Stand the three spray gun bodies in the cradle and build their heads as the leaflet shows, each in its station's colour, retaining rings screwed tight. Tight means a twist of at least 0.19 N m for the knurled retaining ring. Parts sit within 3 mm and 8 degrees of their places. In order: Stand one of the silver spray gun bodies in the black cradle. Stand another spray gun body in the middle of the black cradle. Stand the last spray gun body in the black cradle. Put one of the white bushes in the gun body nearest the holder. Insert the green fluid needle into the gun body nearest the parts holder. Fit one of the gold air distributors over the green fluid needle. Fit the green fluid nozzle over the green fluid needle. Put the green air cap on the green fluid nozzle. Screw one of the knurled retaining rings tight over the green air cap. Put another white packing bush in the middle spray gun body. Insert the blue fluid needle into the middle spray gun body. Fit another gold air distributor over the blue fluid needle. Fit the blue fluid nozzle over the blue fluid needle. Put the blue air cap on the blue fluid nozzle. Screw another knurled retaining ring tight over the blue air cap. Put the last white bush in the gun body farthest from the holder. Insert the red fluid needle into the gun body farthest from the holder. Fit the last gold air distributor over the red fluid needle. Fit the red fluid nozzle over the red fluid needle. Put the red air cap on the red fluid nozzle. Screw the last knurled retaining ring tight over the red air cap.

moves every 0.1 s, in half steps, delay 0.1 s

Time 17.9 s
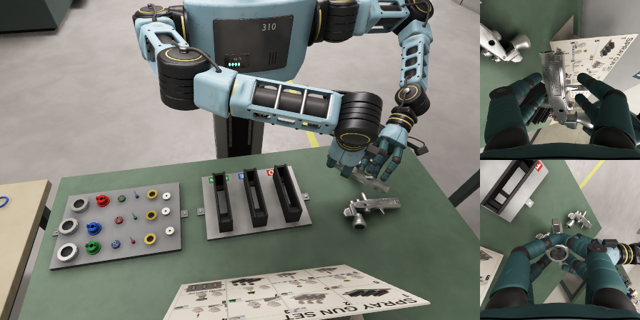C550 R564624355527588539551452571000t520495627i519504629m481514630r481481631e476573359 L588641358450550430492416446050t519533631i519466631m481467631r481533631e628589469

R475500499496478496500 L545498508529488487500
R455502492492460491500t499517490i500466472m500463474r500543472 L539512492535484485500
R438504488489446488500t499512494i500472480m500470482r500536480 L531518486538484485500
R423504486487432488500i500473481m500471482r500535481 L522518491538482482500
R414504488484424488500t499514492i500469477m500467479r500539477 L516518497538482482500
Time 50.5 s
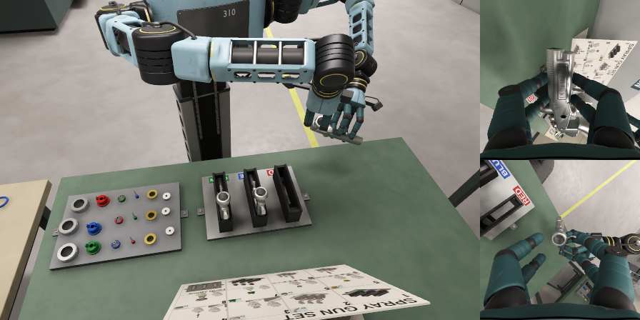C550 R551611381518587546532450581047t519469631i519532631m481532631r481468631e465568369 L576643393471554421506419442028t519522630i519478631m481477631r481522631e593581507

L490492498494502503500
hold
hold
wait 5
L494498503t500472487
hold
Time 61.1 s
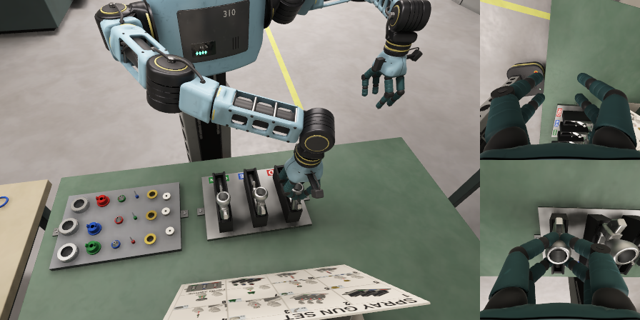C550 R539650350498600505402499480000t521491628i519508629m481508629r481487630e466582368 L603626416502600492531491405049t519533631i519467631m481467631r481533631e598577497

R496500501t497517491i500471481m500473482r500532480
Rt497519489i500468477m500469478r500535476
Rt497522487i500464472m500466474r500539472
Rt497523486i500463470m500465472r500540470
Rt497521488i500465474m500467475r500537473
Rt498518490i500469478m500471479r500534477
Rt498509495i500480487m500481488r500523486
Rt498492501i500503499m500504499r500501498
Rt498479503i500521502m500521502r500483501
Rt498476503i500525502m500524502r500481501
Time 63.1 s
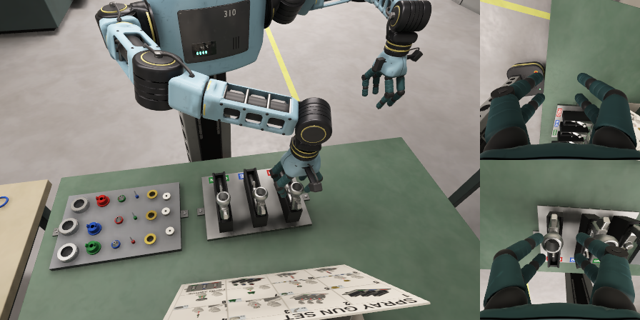C550 R534642349499600504403500475047t518469631i519531631m481531631r481469631e462579365 L603626416502600492531491405049t519533631i519467631m481467631r481533631e598577497

R370490474495460497500
R364496474495456497500
R366498473495456497500
R366498473496456498500
R366500473496458498500
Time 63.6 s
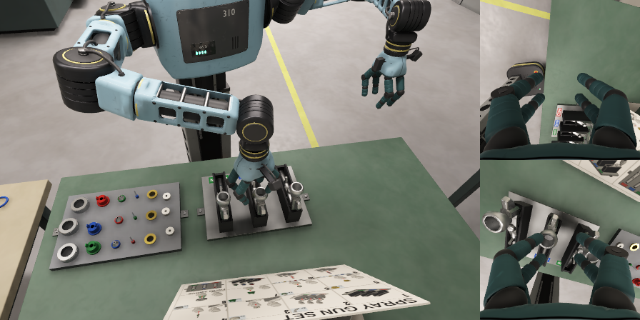C550 R508640343503600499415502447047t518469631i519531631m481531631r481469631e434572356 L603626416502600492531491405049t519533631i519467631m481467631r481533631e598577497

R364500471495458497500
R366506473495456497500
R367514474495454497500
R374532476495454497500e389514538
R384550478495456497500
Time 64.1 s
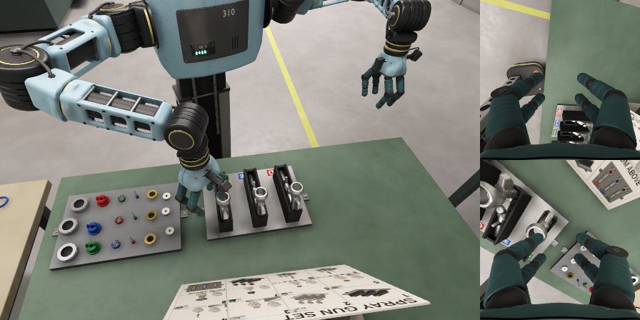C550 R479641337507600496437501422047t518469631i519531631m481531631r481469631e405574359 L603626416502600492531491405049t519533631i519467631m481467631r481533631e598577497

R400574482496456496500
R417592485496458496500
R438604491497466497500
R455602495497474497500
R472582498
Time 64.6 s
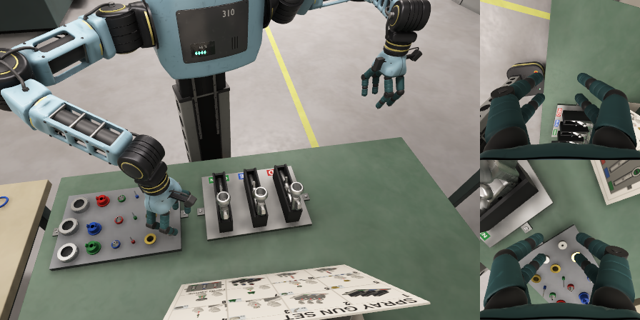C550 R461659333512599496463500407047t518469631i519531631m481531631r481469631e389580366 L603626416502600492531491405049t519533631i519467631m481467631r481533631e598577497

R486554499499492499500
R494528503
hold
R499502501
hold
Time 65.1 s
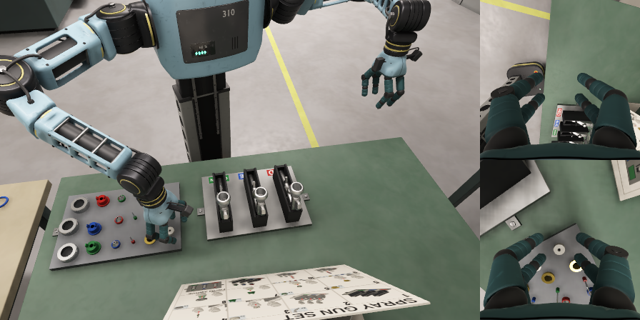C550 R458669333513599496468500405047t518469631i519531631m481531631r481469631e388584367 L603626416502600492531491405049t519533631i519467631m481467631r481533631e598577497

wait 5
R501502501
hold
hold
hold
hold
R499506501t500505500i500495500m500495500r500505500
R501514501
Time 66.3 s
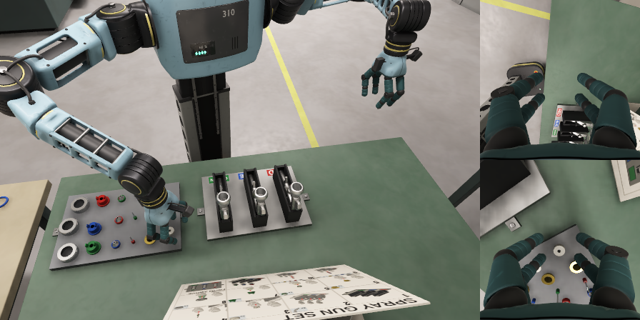C550 R459669332513599496468500405047t518469631i519531631m481531631r481469631e389584366 L603626416502600492531491405049t519533631i519467631m481467631r481533631e598577497

R503526503t500505500m500495500r500505500
R503532503i500496499m500496499r500505499
R501530501t500513496i500481494m500481494r500520494
R499524501t500505499i500492499m500492499r500508499
R499514501t500513496i500481494m500481494r500519494
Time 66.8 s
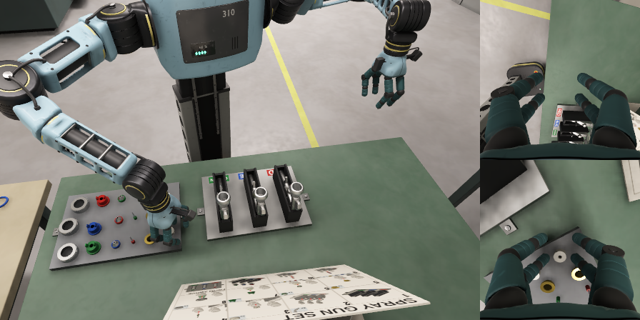C550 R459675333513599496468500405030t518477630i519523630m481522630r481478630e390586365 L603626416502600492531491405049t519533631i519467631m481467631r481533631e598577497

Rt500494502i500508503m500508503r500491503
Rm500510503r500489503
Rm500511503r500488503
Rm500511502r500488502
Rm500510502r500489502
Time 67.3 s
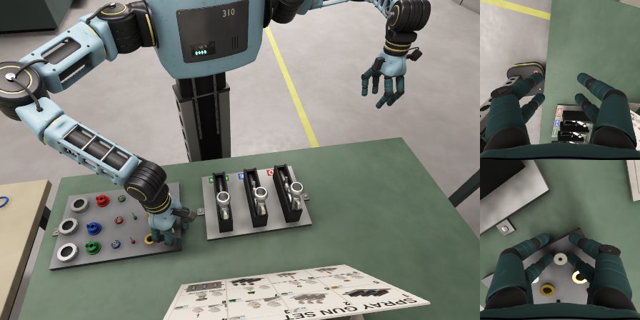C550 R459676333512599496468500405029t518476631i519522631m481521630r481480630e391587365 L603626416502600492531491405049t519533631i519467631m481467631r481533631e598577497

Rm500509502r500490502
Rm500508502r500491502
Rm500508502
hold
R496506501
R493508501
Rr500495501
Rm500506501
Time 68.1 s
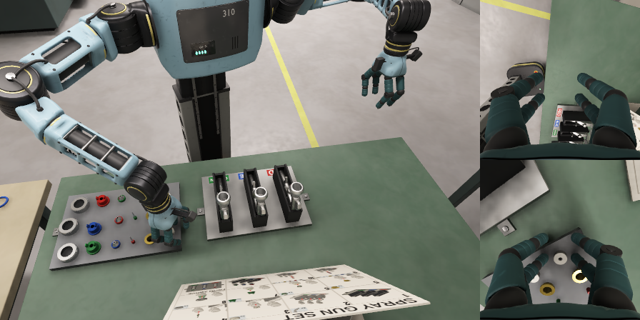C550 R459675333512599496468500405032t518476631i519524631m481526631r481473631e391587365 L603626416502600492531491405049t519533631i519467631m481467631r481533631e598577497

Rr500497501
Rm500505501
Rr500498501
Rt500505500i500495500m500497501r500504501
Rt500510500m500489500r500512500
Ri500495500m500488500r500513500
Rt500505500i500495500m500493499r500509499
Rt500502500i500495500m500493499r500507499
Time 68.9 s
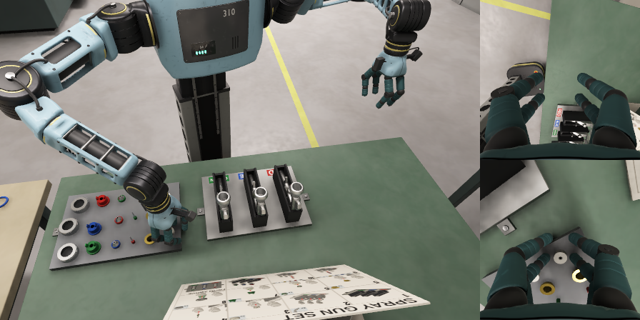C550 R459675333512599496468500405020t518484631i519520631m481521632r481478632e391587365 L603626416502600491531491405049t519533631i519467631m481467631r481533631e598577497

Ri500499500m500497499r500503499
Rt500504499i500495498m500492498r500508498
Rt500506498i500492497m500489497r500512497
Rm500489497r500511497
Rr500511497
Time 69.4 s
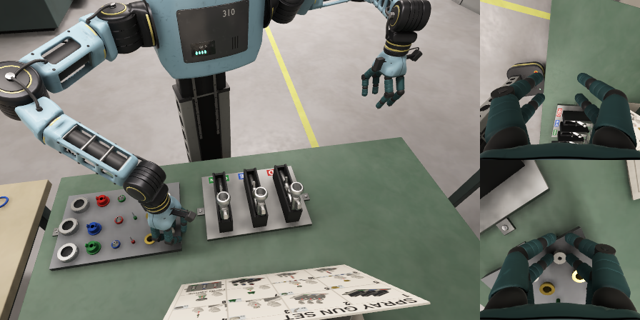C550 R459675333512599496468500405009t518488630i519513630m481516631r481482631e391587365 L603626416502600492531491405049t519533631i519467631m481467631r481533631e598577497

R497504500m500490497
R497494500
R497478500
R500444500e487476506
R505412503t500495502i500505503m500498500r500503500e487466506
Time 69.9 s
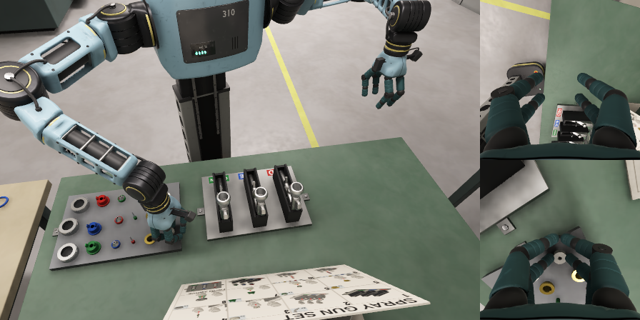C550 R459675333512599496468500405002t518491629i519509628m481516631r481483631e390586365 L603626416502600492531491405049t519533631i519467631m481467631r481533631e598577497

R518388508m500497500r500504500
R532378509r500505500
R545374511m500495500
R553378512m500495499r500506499
R567386515i500501500m500494498r500506498
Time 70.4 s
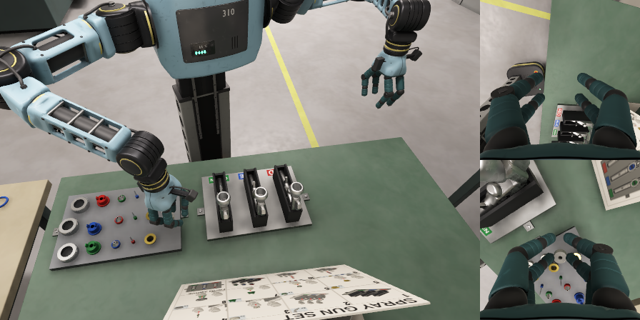C550 R464652334513599495468500405011t518486631i519513631m481517632r481483632e388579366 L603626416502600492531491405049t519533631i519467631m481467631r481533631e598577497

R584400519m500493498r500507498e563454471
R602426524
R616456525m500492498r500508497
R615488526m500492497
R605510524m500491497r500509497
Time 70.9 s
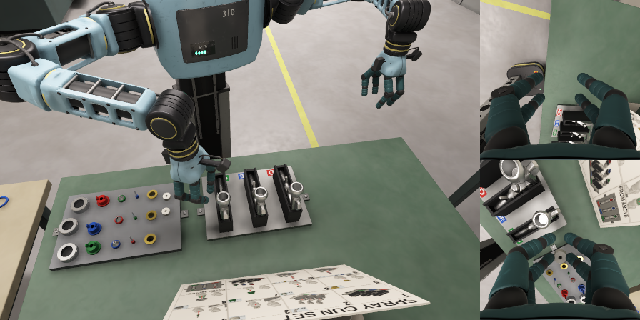C550 R482633337512599496468500405012t518486631i519514631m481517632r481483632e402571360 L603626416502600492531491405049t519533631i519467631m481467631r481533631e598577497

R571526517r500509497
R538530509m500490496r500509496
R510524505r500510496
Rm500489496
hold
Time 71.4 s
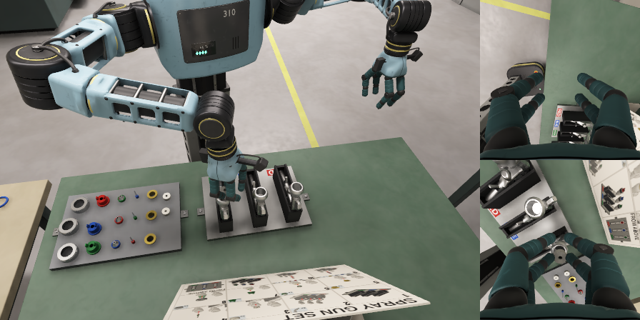C550 R498637340512599496468500405012t518486631i519514631m481516632r481484632e416572357 L603626416502600492531491405049t519533631i519467631m481467631r481533631e598577497

Rm500489496r500511496
Rm500488496
Rr500512495
Rm500487495
hold
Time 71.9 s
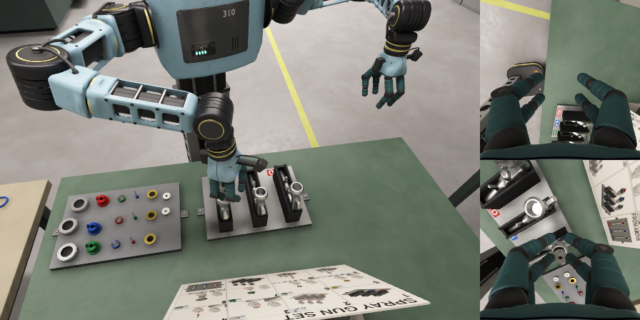C550 R498637340513599496468500405012t518486631i519514631m481516632r481484632e416572357 L603626416502600492531491405049t519533631i519467631m481467631r481533631e598577497

Rr500513495
Rm500486495
Rr500514495
Rm500485494
hold
Rr500515495
Rm500484494
Rr500516494
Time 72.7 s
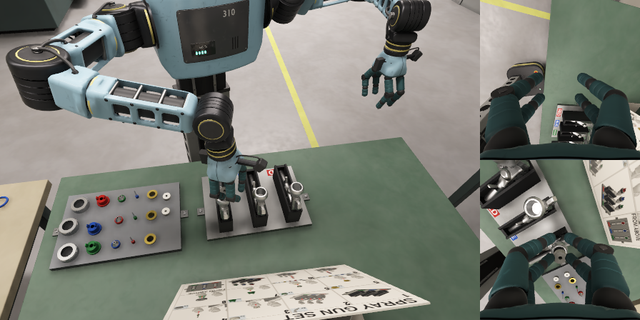C550 R498637340513599496468500405012t518486631i519514631m481516632r481484632e416572357 L603626416502600492531491405049t519533631i519467631m481467631r481533631e598577497

Rm500484493
hold
Rm500483493r500517493
hold
R496504501499500496500m500483493r500518493
R494510503496500490500
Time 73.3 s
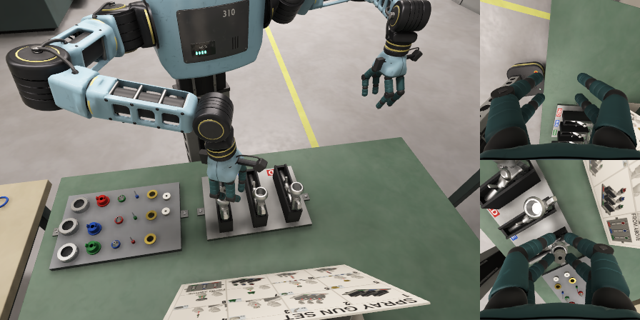C550 R498637340513599496468500405012t518486631i519514631m481516631r481484632e416572357 L603626416502600492531491405049t519533631i519467631m481467631r481533631e598577497

R490516504495500486500m500482493
R488520505494500484500r500519492
R488518505496500487500
R493512504m500481492r500520492
R494508503
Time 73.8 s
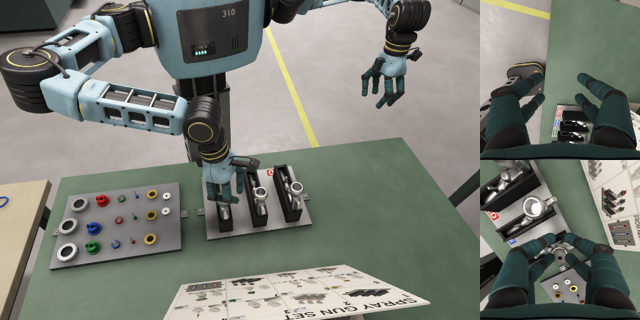C550 R496641341521597493468500405012t518486631i519514631m481516631r481484632e410574357 L603626416502600492531491405049t519533631i519467631m481467631r481533631e598577497

R496506504
R494506503m500480492r500520491
R494504503r500521491
R496504501500500503500
R499506501501500507500m500479491
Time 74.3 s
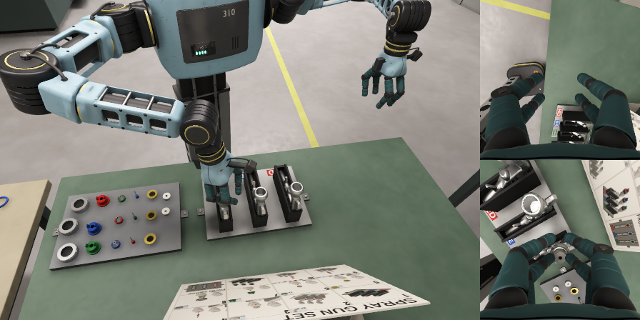C550 R496642341522597493468500405012t518486631i519514631m481516632r481484632e409575358 L603626416502600492531491405049t519533631i519467631m481467631r481533631e598577497

R501506501504500510500r500522491
R503504500504500513500
R503504500504500510500m500478490r500522490
R500504500
Rm500477490r500522490
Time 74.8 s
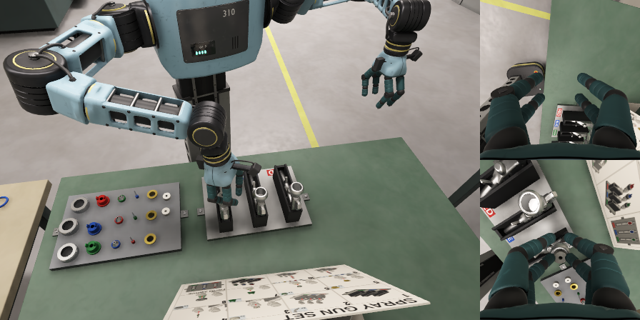C550 R496643341516599495468500405012t518486631i519514631m481516632r481485631e413575357 L603626416502600492531491405049t519533631i519467631m481467631r481533631e598577497

hold
Rm500478490
R497504500500500500500
hold
Rr500521491
